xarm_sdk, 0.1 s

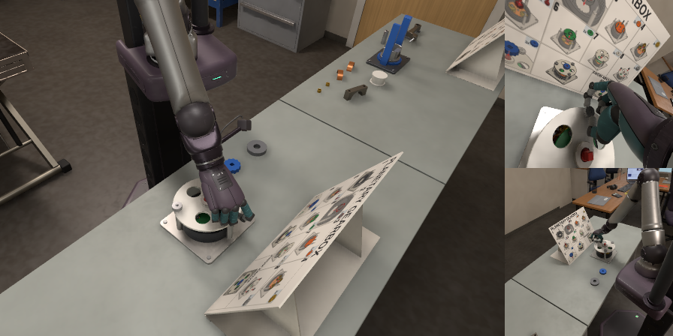R 534 -97 865, 0 0 -100, 100 0 0, 3, tips 5 33 107, 28 58 107, 6 45 68, -10 42 61, -21 41 55. Base. Camera 941 -363 1518, -56 43 -71, 56 83 7
arm.set_servo_cartesian([533.8, -96.7, 865.5, 179.9, -0.2, 90.3])
arm.set_gripper_position(30)
arm.move_thumb(5.3, 32.9, 106.8)
arm.move_index(27.9, 58.0, 107.4)
arm.move_middle(6.4, 44.7, 68.0)
arm.move_ring(-9.9, 42.2, 60.7)
arm.move_little(-21.4, 41.1, 55.3)
base.move(0.0, 0.0, 0.0)

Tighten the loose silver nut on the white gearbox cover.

arm.set_servo_cartesian([534.7, -96.0, 865.4, 179.9, -0.1, 90.3])
arm.set_gripper_position(2)
arm.move_thumb(10.1, 39.0, 104.6)
arm.move_index(25.3, 53.4, 106.2)
arm.move_middle(6.4, 44.7, 68.2)
arm.move_ring(-9.9, 42.2, 61.5)
arm.move_little(-21.0, 41.1, 55.2)
base.move(-0.1, -0.1, 0.0)
